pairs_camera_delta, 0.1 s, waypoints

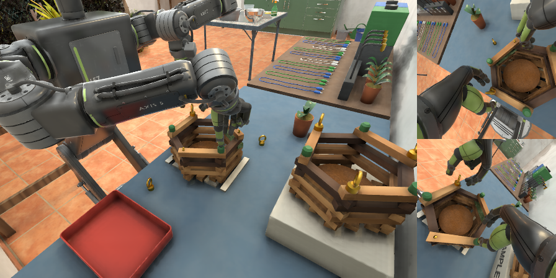R 41 -9 550, 3 79 61, 39 -57 72, 34, tips 15 22 125, 23 71 125, 7 71 126, -10 40 66, -22 39 60. L -47 -103 666, -30 82 49, -88 -3 -48, 49, tips 15 -15 124, 24 -79 125, 6 -79 125, -9 -40 66, -21 -39 59. Base. Camera 482, -3 -78 -62

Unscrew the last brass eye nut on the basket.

R: position x=-1 y=+6 z=+4 rotation rx=+0.5 ry=+0.0 rz=+0.4 grip=+1 thumb thumb_x=+1 thumb_y=+0 thumb_z=+1 index index_x=+0 index_y=+0 index_z=+0 middle middle_x=-1 middle_y=+0 middle_z=-1 ring ring_x=+0 ring_y=+0 ring_z=+0 little little_x=+0 little_y=+0 little_z=-1 | L: position x=+0 y=+1 z=+0 rotation rx=+0.4 ry=+10.9 rz=+8.7 grip=+1 thumb thumb_x=+0 thumb_y=+0 thumb_z=+1 index index_x=-1 index_y=+0 index_z=+0 middle middle_x=+0 middle_y=+0 middle_z=+0 ring ring_x=+0 ring_y=+0 ring_z=-1 little little_x=+1 little_y=+0 little_z=-1 | base forward=+0 left=+0 turn_left=+0.0
